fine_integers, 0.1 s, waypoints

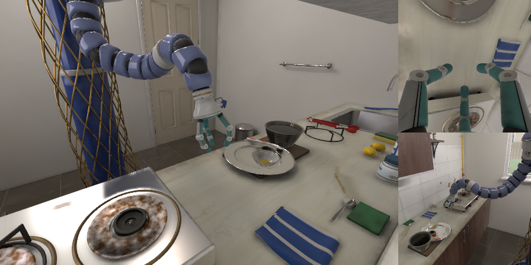R 759 -551 160, 28 -16 -95, 41 -87 27, 53, tips 0 -35 147, 30 17 147, -30 17 147. Camera 804 -1094 433, -16 91 -39, 98 17 -1
75858,-55079,16049,28143,6683,3496,5348,0,-3480,14683,3037,1733,14694,-2986,1717,14682

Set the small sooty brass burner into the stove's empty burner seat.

82811,-45962,15402,28233,6589,3688,5397,0,-3486,14722,3038,1727,14730,-3137,1813,14683
